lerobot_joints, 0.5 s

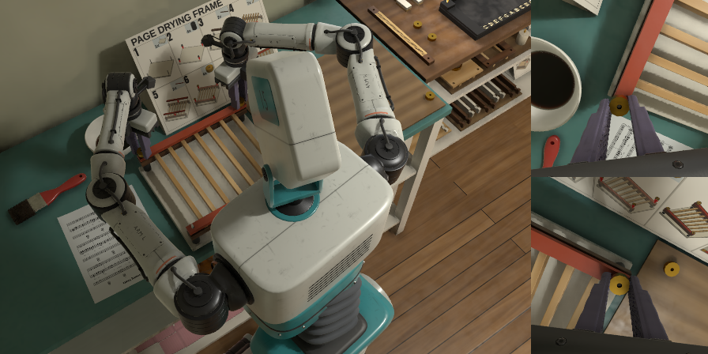R joints 97 38 -102 75 -83 84 25, 558 -252 105, 0 -1 -100, 20 -98 1, 25. L joints 88 3 -85 45 85 -92 -25, 597 56 106, 0 1 -100, -92 -39 0, 25. Torso joints 343. Base. Camera -357 416 1438, 42 -35 -84, -66 -75 -2
{"right_j1.pos": 96.7, "right_j2.pos": 37.5, "right_j3.pos": -102.0, "right_j4.pos": 75.4, "right_j5.pos": -83.1, "right_j6.pos": 83.8, "right_j7.pos": 25.2, "right_grip.pos": 20, "left_j1.pos": 87.6, "left_j2.pos": 3.3, "left_j3.pos": -84.8, "left_j4.pos": 45.1, "left_j5.pos": 84.6, "left_j6.pos": -92.3, "left_j7.pos": -25.2, "left_grip.pos": 20, "t1.pos": 343.3, "forward.pos": 0.0, "left.pos": 0.0, "turn_left.pos": 0.0}

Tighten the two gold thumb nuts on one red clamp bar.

{"right_j1.pos": 98.3, "right_j2.pos": 37.8, "right_j3.pos": -104.4, "right_j4.pos": 76.1, "right_j5.pos": -81.7, "right_j6.pos": 82.4, "right_j7.pos": 88.1, "right_grip.pos": 12, "left_j1.pos": 88.1, "left_j2.pos": 2.9, "left_j3.pos": -85.6, "left_j4.pos": 44.4, "left_j5.pos": 85.6, "left_j6.pos": -91.7, "left_j7.pos": -88.5, "left_grip.pos": 12, "t1.pos": 342.7, "forward.pos": 0.0, "left.pos": 0.0, "turn_left.pos": 0.0}
